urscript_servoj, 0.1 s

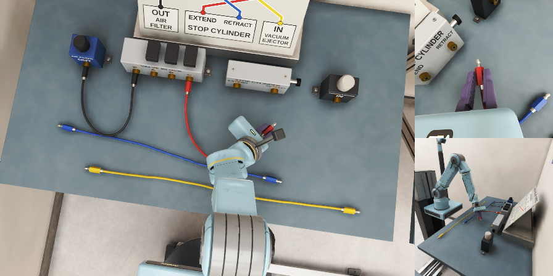R joints 0 34 4 127 72 -48 171, 572 -78 76, 59 -52 -62, -66 -75 0, 14. Torso joints 512. Camera 389 55 1105, 14 2 -99, 14 -99 0
servoj([-0.0052, 0.5926, 0.0614, 2.2212, 1.2613, -0.8426, 2.9764])
rq_move(205)
set_torso([0.512])

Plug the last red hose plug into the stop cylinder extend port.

servoj([0.0328, 0.5940, 0.1196, 2.2247, 1.0901, -0.8207, 2.9799])
rq_move(254)
